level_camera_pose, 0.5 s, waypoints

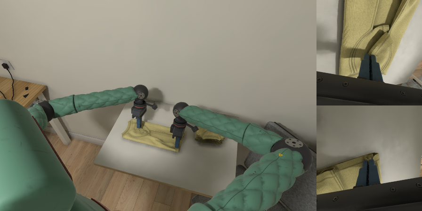R 62 988 632, -11 93 -36, -27 -37 -89, 2. L -152 982 766, -11 93 -35, -27 -37 -89, 3. Base. Camera 1017, -3 73 68, 100 4 0
R515747408489593464473463411002 L462746441489593465473463411003 B500500500

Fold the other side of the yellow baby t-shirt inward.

R516747410491596472473471408013 L462746442491595472472470409013
